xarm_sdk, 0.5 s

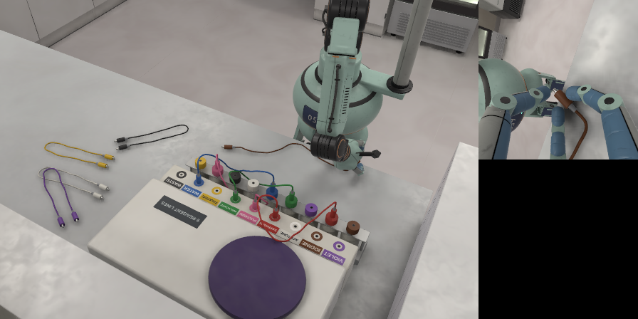R 291 200 26, -69 20 -69, 67 -19 -72, 24, tips 0 -20 147, 17 10 147, -18 10 146. Base. Camera 1360 392 1027, -62 -35 -70, -50 86 1
arm.set_servo_cartesian([291.2, 199.8, 26.3, -134.0, 0.0, 74.3])
arm.set_gripper_position(145)
arm.move_thumb(0.0, -20.1, 146.7)
arm.move_index(17.1, 10.3, 146.5)
arm.move_middle(-17.7, 9.9, 146.4)
base.move(0.0, 0.0, 0.0)

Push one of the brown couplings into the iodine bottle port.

arm.set_servo_cartesian([291.1, 198.7, 16.8, -134.0, 0.0, 74.8])
arm.move_thumb(0.0, -20.2, 146.7)
arm.move_index(17.1, 10.4, 146.5)
arm.move_middle(-17.8, 9.9, 146.4)
base.move(0.1, 0.0, 0.0)
